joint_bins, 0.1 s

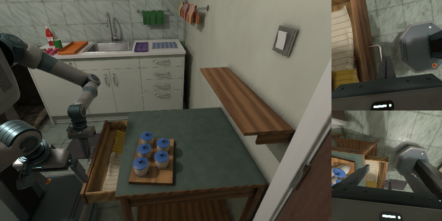R joints 52 68 -57 130 -94 84 -33, 438 -294 906, 0 26 -97, -100 0 0, 128. L joints 43 31 -88 123 42 -78 0, 370 26 688, 4 -26 -97, -100 0 -4, 1. Torso joints 710. Base. Camera 768 -708 1437, 5 84 -54, 100 -7 -2

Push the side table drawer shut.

128 128 128 128 128 128 128 255 130 127 129 123 132 130 124 12 128 128 128 128
